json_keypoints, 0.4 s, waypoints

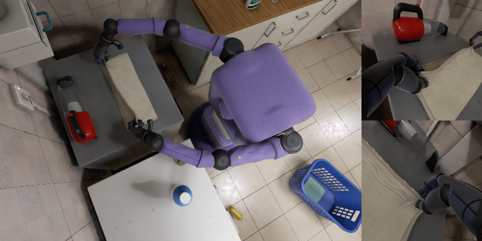R 698 -544 37, -1 4 -100, 99 11 -1, 1, tips 17 32 105, 26 49 106, 7 49 106. L 671 -151 47, -35 -65 -67, -94 28 21, 2, tips 18 -33 105, 26 -51 106, 7 -51 106. Camera 689 118 990, -22 -19 -96, -89 44 12
{"right": {"points": [699.5, -549.2, 157.4, 687.1, -545.6, 37.6, 708.3, -543.4, 37.4], "thumb": [17.0, 32.0, 105.1], "index": [26.3, 49.0, 106.5], "middle": [7.2, 49.0, 106.5]}, "left": {"points": [712.7, -73.2, 128.2, 660.7, -148.3, 49.7, 681.6, -154.5, 44.9], "thumb": [17.8, -33.0, 104.7], "index": [26.3, -51.0, 106.4], "middle": [7.2, -51.0, 106.4]}}

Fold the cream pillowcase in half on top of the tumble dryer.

{"right": {"points": [700.0, -549.2, 157.9, 682.9, -546.0, 38.2, 713.3, -542.7, 37.8], "thumb": [17.0, 27.3, 105.6], "index": [26.3, 54.0, 106.5], "middle": [7.2, 54.0, 106.5]}, "left": {"points": [712.0, -73.4, 128.7, 656.2, -147.3, 50.9, 684.7, -155.7, 44.4], "thumb": [16.6, -27.3, 105.2], "index": [26.3, -53.0, 106.4], "middle": [7.2, -53.0, 106.4]}}
